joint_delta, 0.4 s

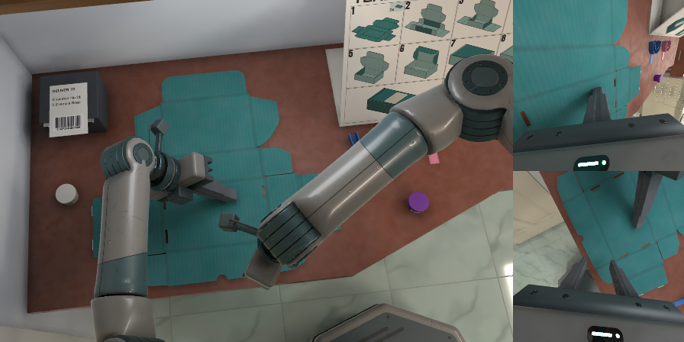R joints 74 -9 -99 92 -114 80 -112, 455 219 71, 10 10 -99, 60 -80 -2, 55. L joints 49 36 -54 69 95 -88 4, 605 216 17, -27 -56 -79, -21 -76 61, 0. Torso joints 835. Base. Camera 299 308 1072, 29 -15 -94, -44 -90 0

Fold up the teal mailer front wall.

R501394458273598483052525 L497497495497492505500500 T499 B500500500
